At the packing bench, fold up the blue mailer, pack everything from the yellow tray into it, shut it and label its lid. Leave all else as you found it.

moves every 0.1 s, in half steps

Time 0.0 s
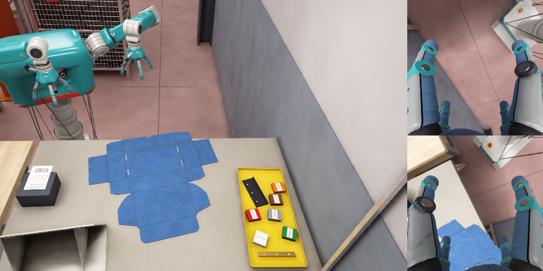C544 R355709514501600500589500546126t500427623i572500623m500572623r428500623e284669506 L433714577501600500411501455126t500573623i573500623m500427623r427500623e442677647

R498498501 L498498501
R499492503e503508494 L499492503
R499480503e510516485 L499480503e510500497
R499464503e513512483 L499464503e512492493
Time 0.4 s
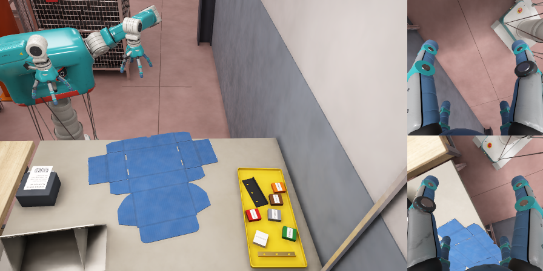C544 R355706514501600500589499546126t500427623i572500623m500572623r428500623e285671504 L433711577501600500411501455126t500573623i573500623m500427623r427500623e443676647

R498452501e514502489 L499454503e510480494
R499446503e516492495 L498444501e507474491
R498452501e512488497 L498452501e508474493
R498458501e511484498 L501458502e507472496
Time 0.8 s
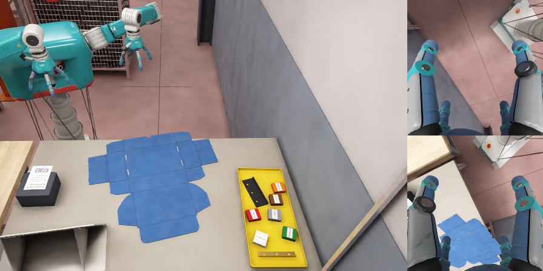C544 R355696514501600500589499546126t500427623i572500623m500572623r428500623e288670503 L433701577500600500411500455126t500573623i573500623m500427623r427500623e444671645

R500456500e509482499 L501456502e506470494
R501456502e510480501 L498454501e506470494
R499458503e512482500 L498458501e507474491
R498466501e511488498 L500464500e508478493
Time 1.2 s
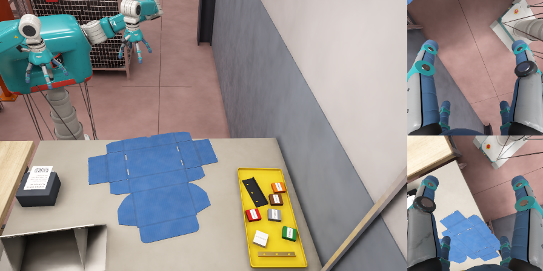C544 R355687514501600500589499546126t500427623i572500623m500572623r428500623e290665503 L433692577501600500411500455126t500573623i573500623m500427623r427500623e446665644

R500480500e505490497 L500478500e509486495
Re501496497 Le507500496
hold
hold
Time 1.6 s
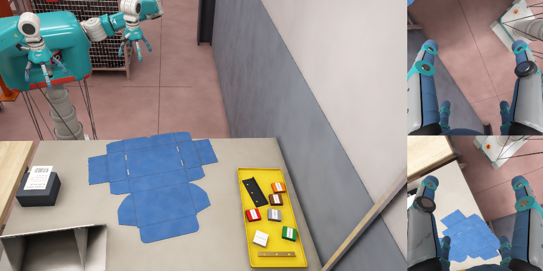C544 R355686514500600500589499546126t500427623i572500623m500572623r428500623e290664502 L433691577500600500411500455126t500573623i573500623m500427623r427500623e447664643

hold
hold
hold
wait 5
B500500502
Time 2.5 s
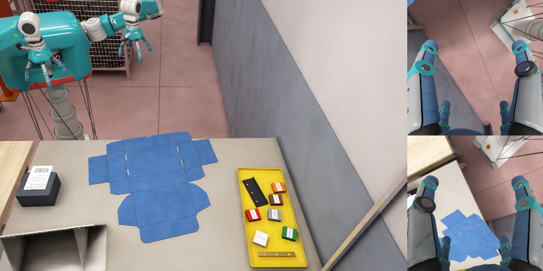C544 R355686514501600500589499546126t500427623i572500623m500572623r428500623e290664502 L433690577500600500411500455126t500573623i573500623m500427623r427500623e447663643

B500500507
B500500517
B500500528
L499498505 B500501537
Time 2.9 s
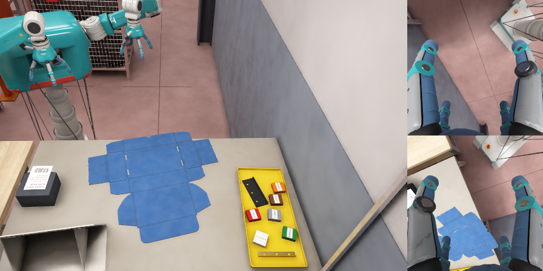C544 R359686517501600500586499551126t500427623i572500623m500572623r428500623e295664501 L434690584500600500414500449126t500573623i573500623m500427623r427500623e445663649

L500498504 B500502544
R503498501 B500504551
B500505558
B500507564
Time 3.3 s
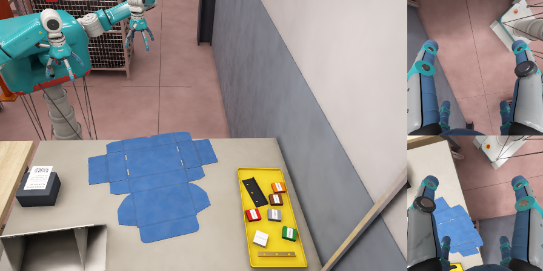C544 R372686525500600500577499564126t500427623i572500623m500572623r428500623e310664500 L435690603500600500423500436126t500573623i573500623m500427623r427500623e436663668

L499498503 B500509568
B501511573
R501498502 B501514576
B502516576
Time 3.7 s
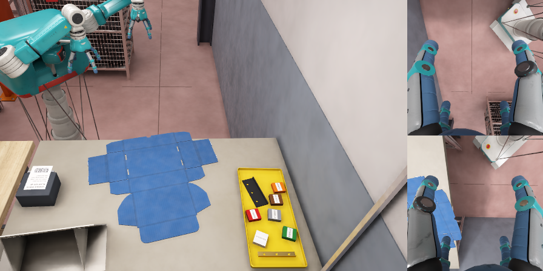C544 R388686541500600500560499580126t500427623i572500623m500572623r428500623e332664502 L430691631500600500440500420126t500573623i573500623m500427623r427500623e417663693

B502519575
B502522570
L500498500 B502524568
B501527568
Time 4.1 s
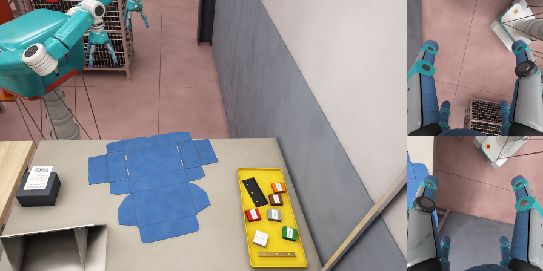C544 R401686560500600500538499592126t500427623i572500623m500572623r428500623e356664508 L420690658500600500461500408126t500573623i573500623m500427623r427500623e392664715

B501529562
B500532557
B500534550
B500536543
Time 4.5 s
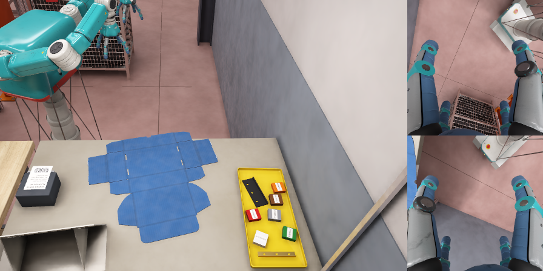C544 R408686577500600501519499598126t500427623i572500623m500572623r428500623e375664518 L408690677500600500480500402126t500573623i573500623m500427623r427500623e368664728

B499538537
L500498500 B499541524
B498542517
B497543509
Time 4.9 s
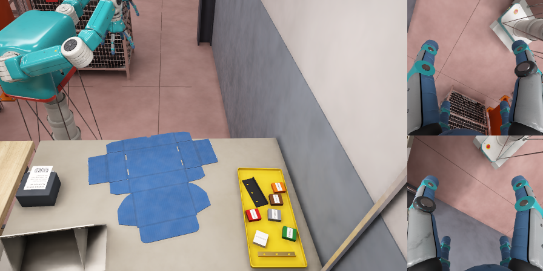C544 R412686585500600500510500599126t500427623i572500623m500572623r428500623e386664525 L402691685500600500489500401126t500573623i573500623m500427623r427500623e354664732

L499496498 B497544506
R496496498 L497496499 B497544506
B502545497
B510545494
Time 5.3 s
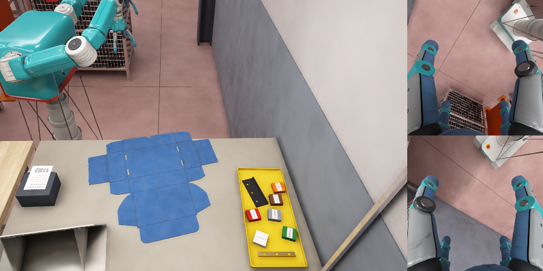C544 R413685589500600501506499600126t500427623i572500623m500572623r428500623e390664527 L400690688501600500493500400126t500573623i573500623m500427623r427500623e351664733

B518545485
L508500498 B526544480
B533543479
B540543478
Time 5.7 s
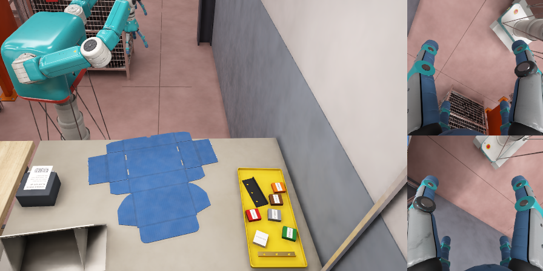C544 R429686588500600501505499600126t500427623i572500623m500572623r428500623e404664527 L415690687500600500494500400126t500573623i573500623m500427623r427500623e363664733

B546542478
B552541477
R502500499 B557539477
B561538476
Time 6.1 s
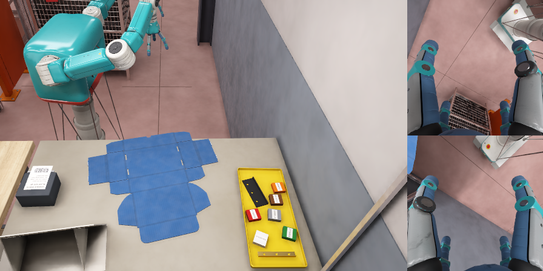C544 R455686587500600501505499600126t500427623i572500623m500572623r428500623e428664526 L440690686500600500494500400126t500573623i573500623m500427623r427500623e387664732

L500498500 B563537476
B565536476
B566534476
B566533475
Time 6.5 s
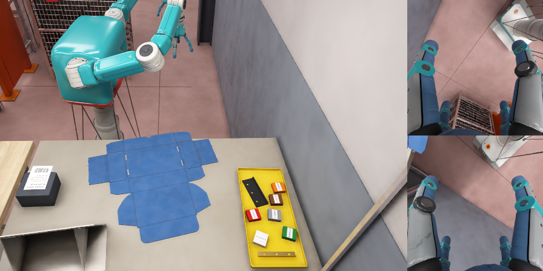C544 R485686585500600501505499600126t500427623i572500623m500572623r428500623e458664524 L471691684500600500494500400126t500573623i573500623m500427623r427500623e417664730

B564532475
B562531475
B559529474
B553528474
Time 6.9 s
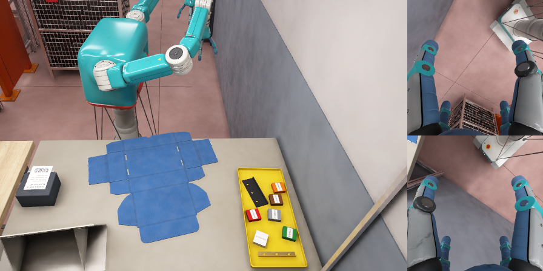C544 R513686584500600501505499600126t500427623i572500623m500572623r428500623e487664522 L499691683500600500494500400126t500573623i573500623m500427623r427500623e446664728

B548527474
R493496500 B543527474
B536526474
B528525474
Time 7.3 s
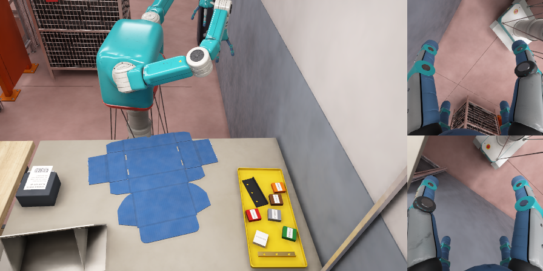C544 R532686582500600501505499600126t500427623i572500623m500572623r428500623e507664521 L518691681500600500494500400126t500573623i573500623m500427623r427500623e466664727

R493494500 L493496500 B520525474
B511525474
B503525473
B498525471
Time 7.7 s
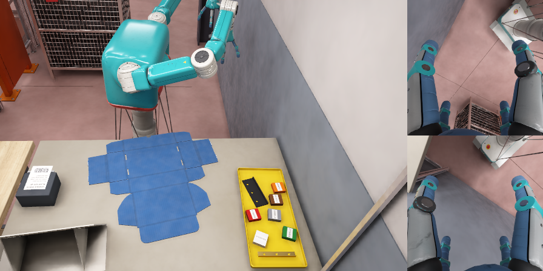C544 R536686578500600500509500600126t500427623i572500623m500572623r428500623e512664519 L526691678500600500490500401126t500573623i573500623m500427623r427500623e476663726

B496523479
B496522481
B496521473
B495520465
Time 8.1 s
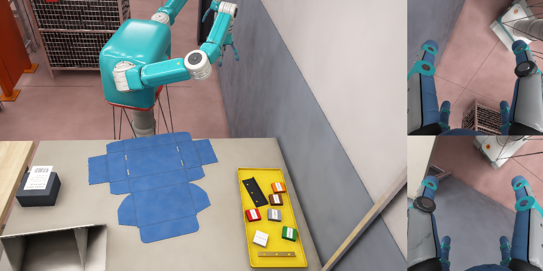C544 R535685571500600500517499598126t500427623i572500623m500572623r428500623e506664514 L533690671500600500482500402126t500573623i573500623m500427623r427500623e487664723

B495519459
B496517455
R500498500 L500498500 B496516446
B496514436
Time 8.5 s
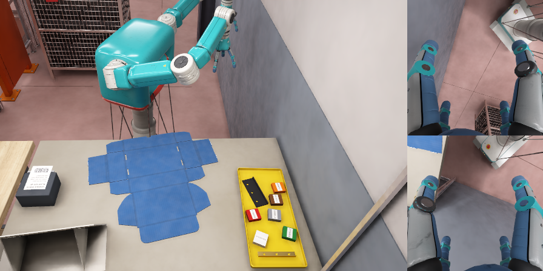C544 R530686557500600500532500595126t500427623i572500623m500572623r428500623e494664505 L544691656500600500467500406126t500573623i573500623m500427623r427500623e505664715

B496512433
B496510429
R498498501 L498498501 B497507426
L499498498 B497504423
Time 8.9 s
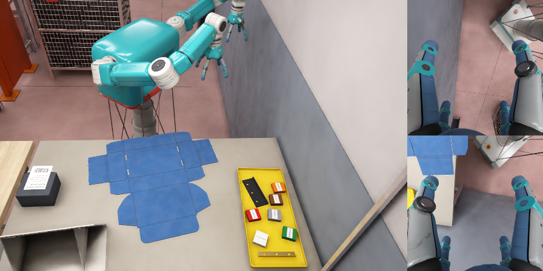C544 R520686539500600500552499585126t500427623i572500623m500572623r428500623e474664496 L555690633500600500447500415126t500573623i573500623m500427623r427500623e530664699

B497502421
B498499421
B500496422
B501494421
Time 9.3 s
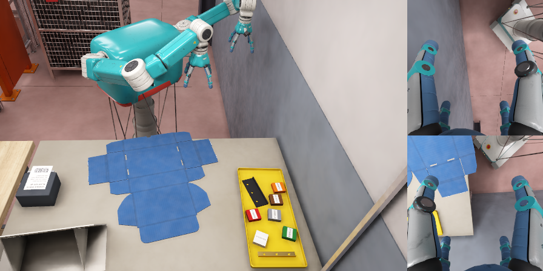C544 R506686522501600500571499571126t500427623i572500623m500572623r428500623e451664491 L562690605500600500429500430126t500573623i573500623m500427623r427500623e553664675

R499498498 B501492422
B501489426
L498496501 B501487431
B501484437
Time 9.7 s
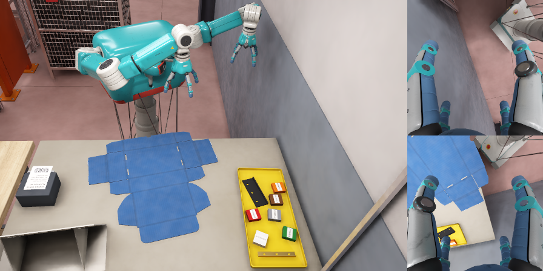C544 R489685508501600500585499552126t500427623i572500623m500572623r428500623e429664491 L563690576500600500415500448126t500573623i573500623m500427623r427500623e571664646

L499498498 B500482446
B499480454
L500498504 B499478460
B498476465
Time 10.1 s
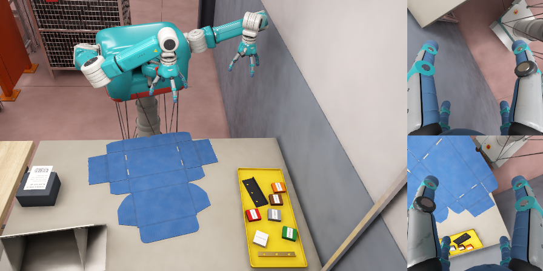C544 R478685501501600500592499540126t500427623i572500623m500572623r428500623e414664493 L560690557500600500408500461126t500573623i573500623m500427623r427500623e579664623

B497475472
B497474476
L498496508 B497473482
hold
